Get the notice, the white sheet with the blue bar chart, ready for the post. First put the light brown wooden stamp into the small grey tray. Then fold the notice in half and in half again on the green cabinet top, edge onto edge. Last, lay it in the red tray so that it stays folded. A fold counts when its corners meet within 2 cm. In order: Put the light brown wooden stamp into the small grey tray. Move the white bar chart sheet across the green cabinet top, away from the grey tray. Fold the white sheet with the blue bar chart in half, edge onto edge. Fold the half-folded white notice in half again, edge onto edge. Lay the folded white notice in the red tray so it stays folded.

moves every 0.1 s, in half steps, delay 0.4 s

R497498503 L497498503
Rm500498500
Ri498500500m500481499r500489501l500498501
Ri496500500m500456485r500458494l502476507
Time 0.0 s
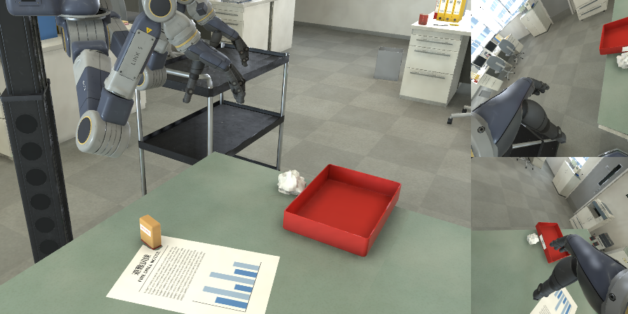C526 R490584505500600500597500523096t515488623i521606624m504606625r487607622l472604602e431599483 L495588594500600500403500477096t515512623i521394624m504394625r487393622l472396602e433602607

R497498500i495500500m502444462r502436467l506446496 L497500500
Rm502457456r503448447l507438468
Ri498500500m502481468r502476454l504461454
Rr501496475l502487462 L497498503
Rm500499494r500500493l500501484
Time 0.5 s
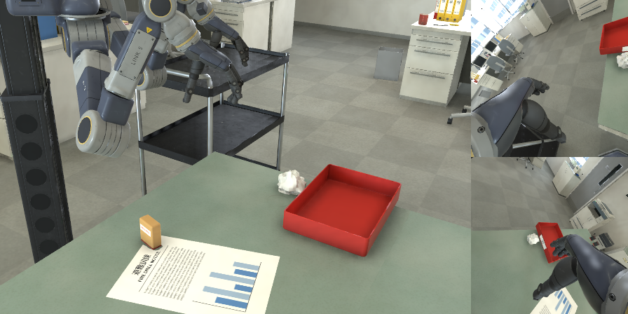C526 R490584505500600500597500523087t515488623i518605624m504574618r487579621l473591608e431599483 L495588595500600500403500477096t515512623i521394624m504394625r487393622l472396602e433602607

Rt500501500i499499500m500500495r500500497l501500495
R486508485500510497500t500503501i500496501r500500498l501500497e472508496
R469524461500524494500t500515504i500486504m500499497r500500497l501500497e430518492
R457532445499532493500t500505501i500495501m500500499r500500499l500500499e417530498
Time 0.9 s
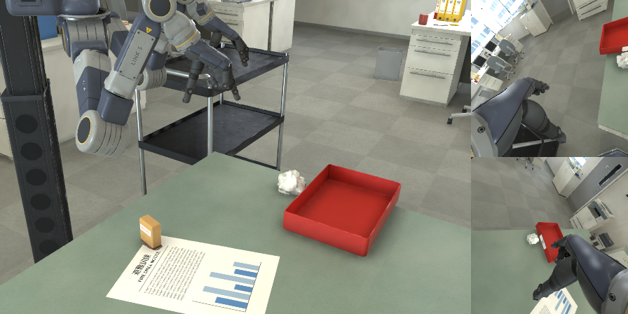C526 R490584505500600500597500523072t515488623i516605624m506544579r490540569l478539563e431599483 L495588594500600500403500477096t515512623i521394624m504394625r487393622l472396602e433602607

R457534439499534493500t500501500i500499500e429540514
R460534439499534493500t500496499i500504499
R461534441499532493500t500508502i500495501m500500499r500501499l500500499
R460536442499532493500t500504500i500503499m500500501r500500501l501500500
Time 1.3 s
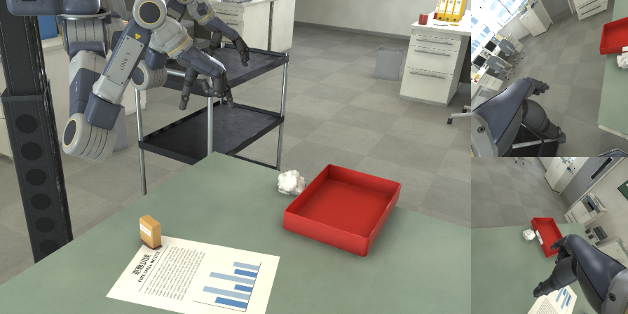C526 R486587499502600500599498511060t515495625i515598626m506543574r490540565l479539559e423601482 L495588595500600500403500477096t515512623i521394624m504394625r487393622l472396602e433602607

R458534440497534491500i500500499e471550549
R458534440497534491500t500502499i500499499m500500501r500500501e494552558
R461534441499534493500t500507501i500492501m500500498r500500499l500500499e506548560
R472526458499526496500t500501499i500499499m501500500r500501500l499500500e508532544
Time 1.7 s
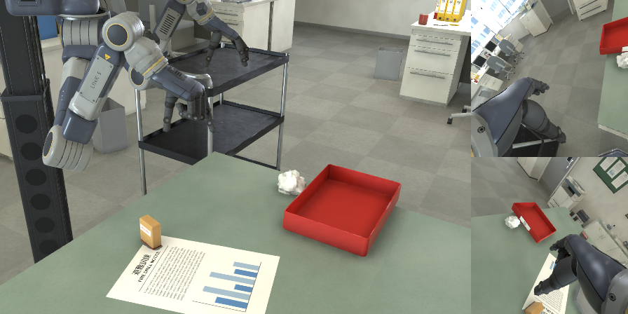C526 R477595485508600498599492485056t515497626i515594627m506543573r490540565l478539559e409610488 L495588594500600500403500477096t515512623i521394624m504394625r487393622l472396602e433602607

R485510484t500501499i500499499l500500501e505512520
R496500498t500498499m500500501r500500501l500500501
Rt500505500i500495500r500499500l501500500
Rt501519500i501481500m500500497r500500497l501500498
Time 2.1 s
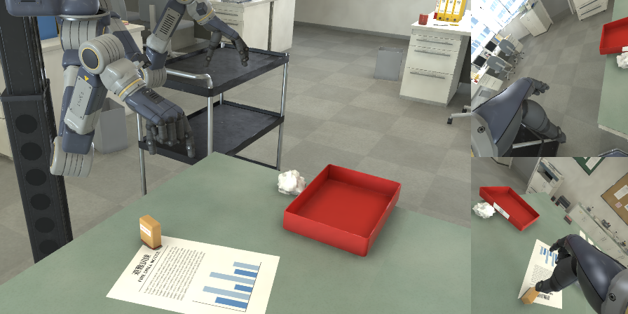C526 R469603471513599495591486461049t515503626i515591627m506543574r490540566l479539559e406622500 L495588594500600500403500477096t515512623i521394624m504394625r487393622l472396602e434602607

Rt500506500i500493500m500500499r500500499l500500499
R497496503t499495500i499505500m500500501
Rm500500502r500500502l500500501
R497496503r500500501
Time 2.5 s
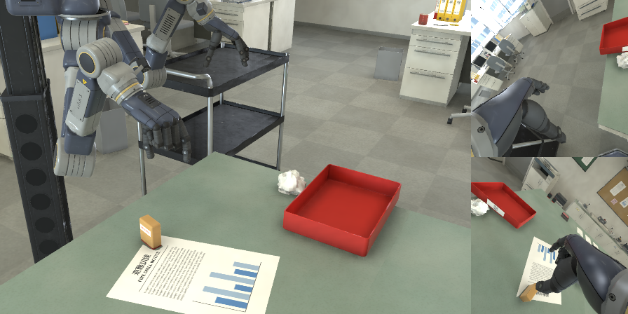C526 R468604470513599494590486459047t515504625i515589626m506543574r490540566l479539560e407624503 L495588594500600500403500477096t515512623i521394624m504394625r487393622l472396602e433602607

Rt500498499
R497498503
hold
R496500501499498501500t500501500i500501500
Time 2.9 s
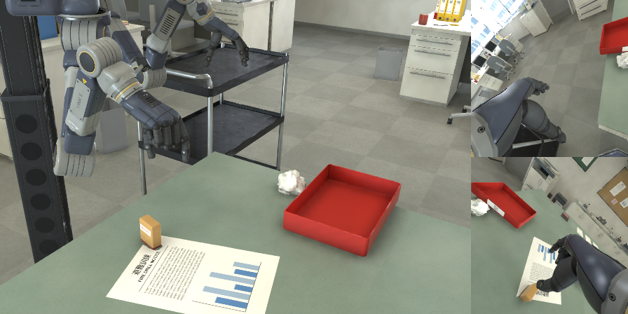C526 R468604470513599494590486459047t515504625i515589626m506543574r490540566l479539559e407623503 L495588594500600500403500477096t515512623i521394624m504394625r487393622l472396602e433602607

R492512497493484501500t500500501i500500499e502508514
R488522492489472502500t500501500i500502499e505516526
R488526492489468502500t500499500i500499500e508516526
R488526492486466502500i500498500e510514523
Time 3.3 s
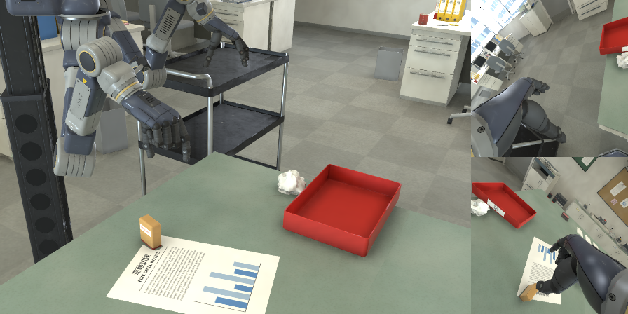C526 R468604471513599494590486459048t515503624i515590626m506543574r490540566l479539560e407623503 L495588594500600500403500477096t515512623i521394624m504394625r487393622l472396602e433602607

R486526494486466502500t501500500i500498500e511512520
R486526494487468504500t500501500e509508516
R488526492487468504500e509506513
R489526494486466502500e509506513
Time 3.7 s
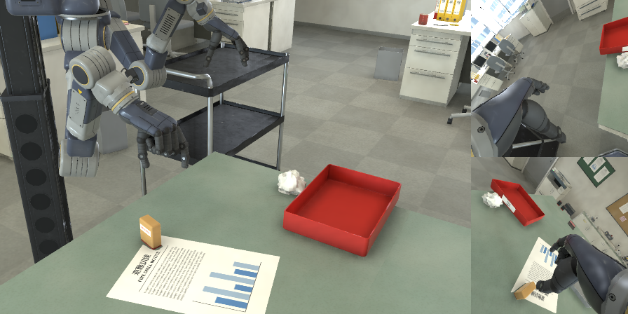C526 R466609469513599489597485480048t515504624i515591625m506543574r490540566l479539560e408626507 L495588594500600500403500477096t515512623i521394624m504394625r487393622l472396602e433602607

R488526492486466502500e510506510
R486526491487468504500t500501500e508502506
R486528491487466504500e503502503
R485528492486466502500i500498500
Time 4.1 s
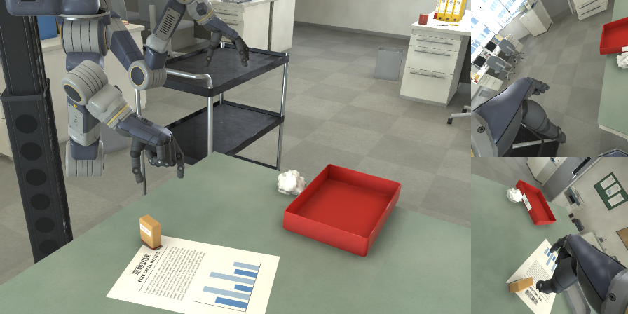C526 R464615467514597482599487507047t515504624i515589625m506543574r490540566l479539560e410628511 L495588594500600500403500477096t515512623i521394624m504394625r487393622l472396602e433602607

R485528492486468502500i500499500
R485528492487468504500t500501500i500498500
R488528492487466504500i500500501
R488524492489470502500
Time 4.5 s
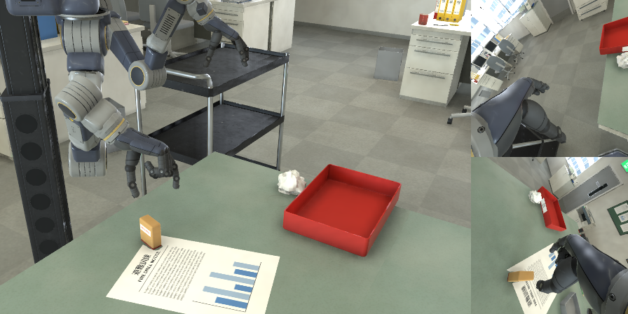C526 R462621464517596476594491534047t515505624i515589625m506543574r490540566l479539560e411629512 L495588594500600500403500477096t515512623i521394624m504394625r487393622l472396602e433602607

R492514497493482501500
Ri500500499
Ri500500499
hold
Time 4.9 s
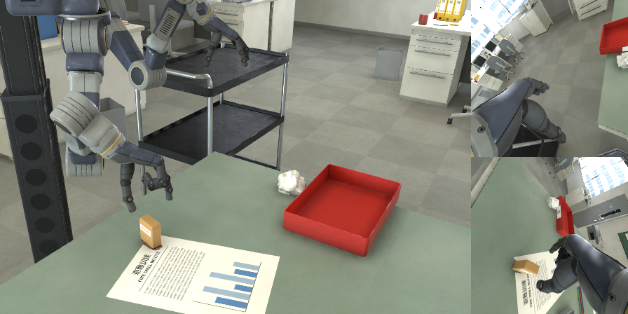C526 R459628462522593471582498557045t515505624i515588626m506543574r490540566l479539560e410629512 L495588594500600500403500477096t515512623i521394624m504394625r487393622l472396602e433602607

R497506500500498500500t500504500i500496500
R499532499500488500500t500505500i500494500m500500499
R497558500500480500500t500503500i500495500m499500500e507508516
R497562503500484500500t500503500i500497500e512510524
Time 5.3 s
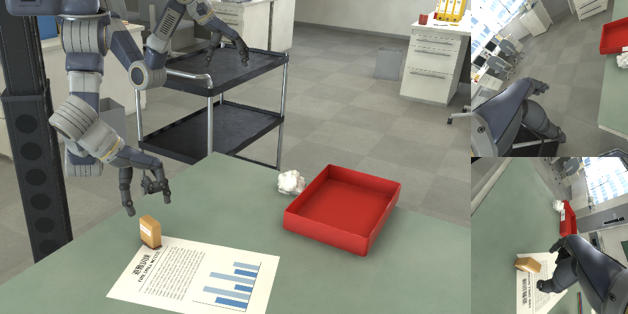C526 R459629462523593471579500561045t515505624i515588625m506543574r490540566l479539560e409629512 L495588594500600500403500477096t515512623i521394624m504394625r487393622l472396602e433602607

R497550503t501508500i501492500m500500498r500500498l500500498e513510526
R497528503t500501500i500501500m501500500r499500500l500501500e508506517
Ri500502500r500500501l500500501
Rm500500501r500500501l500500501
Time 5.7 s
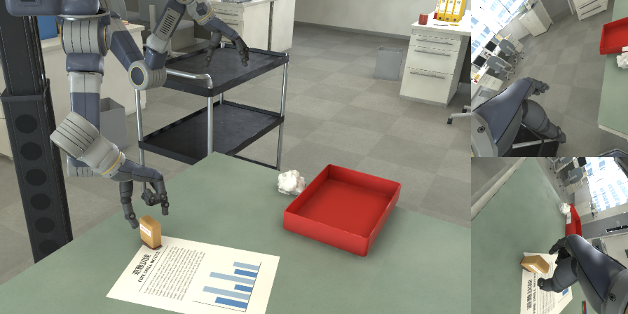C526 R459638462526593473573499568039t515509624i515583625m506543574r490540566l479539560e410629514 L495588594500600500403500477096t515512623i521394624m504394625r487393622l472396602e433602607

Rt500504500i500495500
R497498500t500505500i500495500
Rt500505500i500495500
Rt500504500i500495500
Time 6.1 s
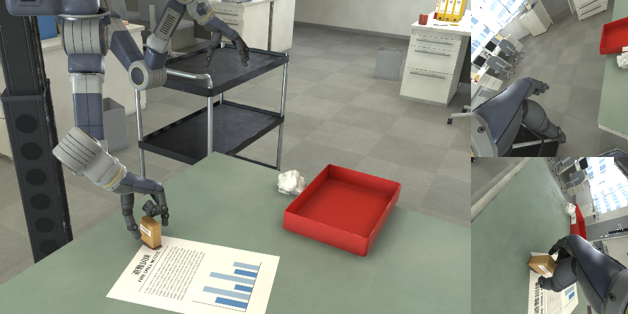C526 R459644462526593473572500569036t515511624i515582625m507543574r490540566l478539560e411631517 L495588594500600500403500477096t515512623i521394624m504394625r487393622l472396602e433602607

Rt500504500i500495500
Ri500495500
Rt500504500i500495500
Rt500504500i500495500
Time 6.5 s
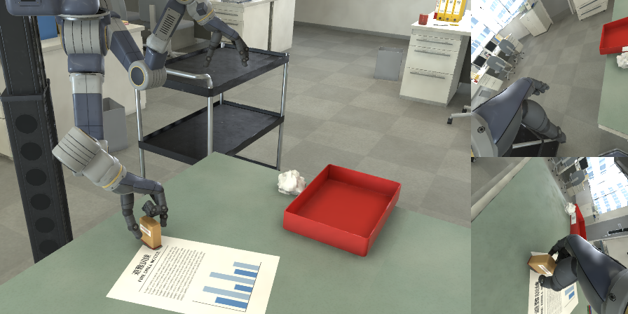C526 R459644462526593473572500569030t515516624i515577625m506543574r490540566l478539560e411631517 L495588594500600500403500477096t515512623i521394624m504394625r487393622l472396602e433602607

Rt500504500i500495500
Rt500504500i500495500
Rt500505500i500495500
Rt500505500i500495500
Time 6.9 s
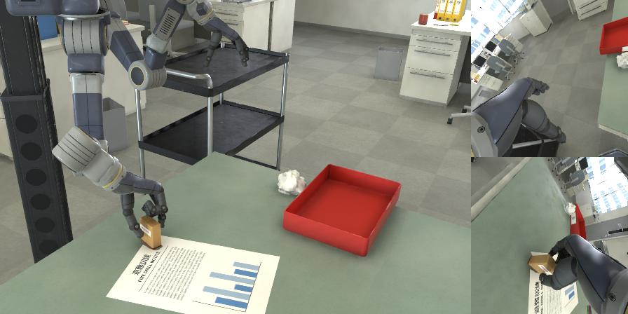C526 R459644462526593473572500569022t515520624i515571625m506543574r490540566l478539560e411631517 L495588594500600500403500477096t515512623i521394624m504394625r487393622l472396602e433602607

Rt500505500i500495500
Rt500505500i500495500
Rt500501500i500498500
Rt500506498i501493498m500500499r500500499l501500499
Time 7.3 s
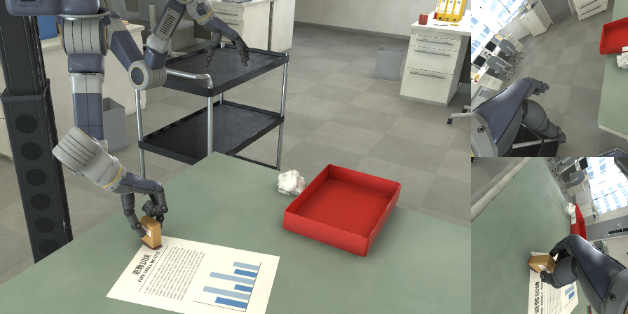C526 R459644462526593473572500569015t515525625i515566625m506543574r490540566l478539560e411631517 L495588594500600500403500477096t515512623i521394624m504394625r487393622l472396602e433602607

Rt501512497i502488496m500500497r500500497l501500497
Rt501515496i502486495
Rm500500497r500500497
Rt501516496i502486496m500500497r500500497l501501497
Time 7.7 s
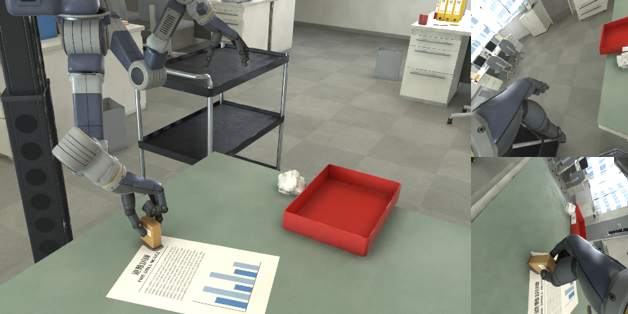C526 R459644462526593473572500569011t515527625i515563626m506543574r490540566l478539560e411631517 L495588594500600500403500477096t515512623i521394624m504394625r487393622l472396602e433602607

Rm500500497
Rm500500497r500500497
Rm500500497r500500497l500500498
R499492501
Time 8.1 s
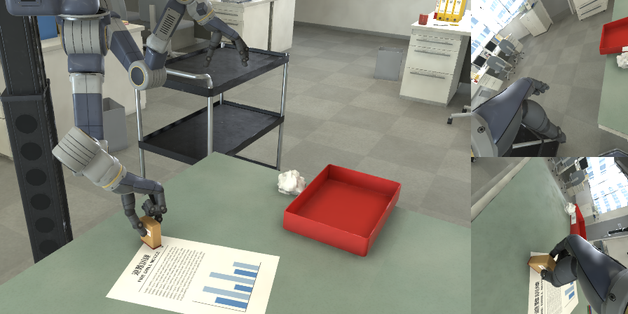C526 R459644462526593473572500569010t515528624i515562625m506544571r490540563l479539557e411631517 L495588594500600500403500477096t515512623i521394624m504394625r487393622l472396602e433602607

R500466500i502485495m500500497r500501497l500500498
R502440496499504499500
R504434477500518500500
R507442466500526500500m500501498r499501499l500501499
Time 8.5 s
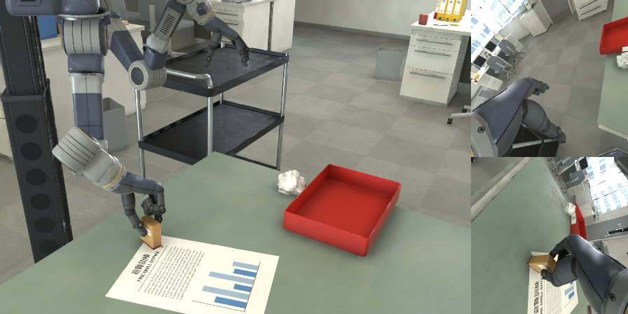C526 R459643462526593474572500569009t515529625i515562626m506544567r490540559l479540554e411631517 L495588594500600500403500477096t515512623i521394624m504394625r487393622l472396602e433602607

R504466477500518500500
hold
Rr500502499l500501499
hold
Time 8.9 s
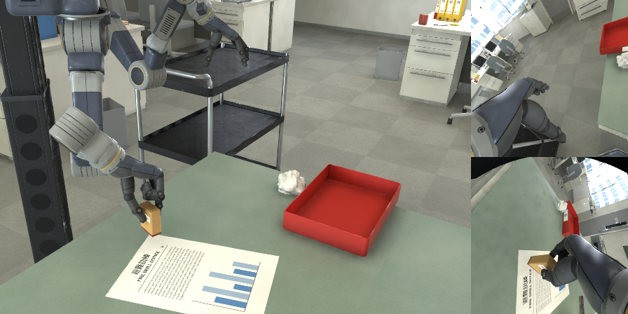C526 R460632458523593471578500562009t515529625i515562626m506544565r490541557l479540552e413628512 L495588594500600500403500477096t515512623i521394624m504394625r487393622l472396602e433602607

R500498494499504499500
R508500468499518499500
R516500441500530500500
R521498431500534500500
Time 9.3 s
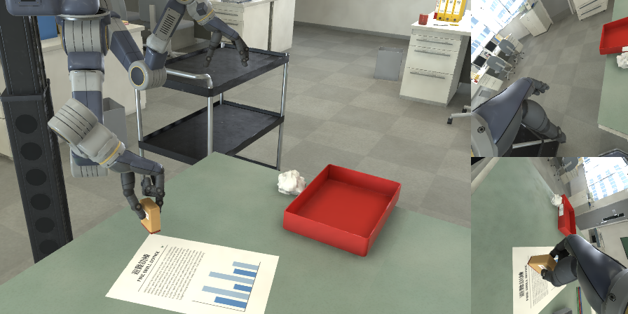C526 R460629456522593470581500558010t515529625i515562626m506545563r490542556l478541551e414627509 L495588594500600500403500477096t515512623i521394624m504394625r487393622l472396602e433602607

R522498430500536500500
R522498430500536500500
R524496429497536500500
R524496429497536500500
